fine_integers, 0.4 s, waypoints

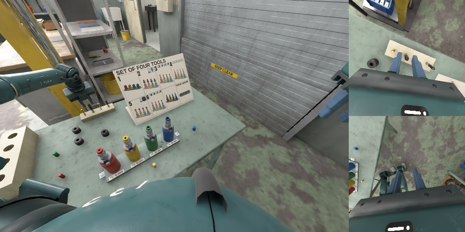R 393 -323 1104, 0 -1 -100, -12 -99 1, 31. L 520 596 877, 17 25 -95, 82 -57 0, 28. Base. Head 12 46. Camera 108 17 1314, 68 14 -72, 21 -98 0
39304,-32267,110439,31304,-1873,-35,3071,52000,59576,87659,-26322,-13837,-4032,2767,0,0,0,2080,8011

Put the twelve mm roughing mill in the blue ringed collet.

39335,-32271,110368,31307,-1876,-44,3071,52112,59501,86084,-26322,-13836,-4032,2767,-4,0,0,2064,7995
